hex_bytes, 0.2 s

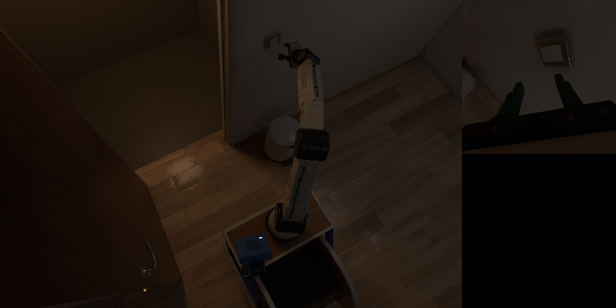R 281 1229 1008, -23 64 73, -20 -77 61, 55. Camera 2413, 0 93 36, 100 -1 0

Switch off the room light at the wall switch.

7DE7AB74D800800800455
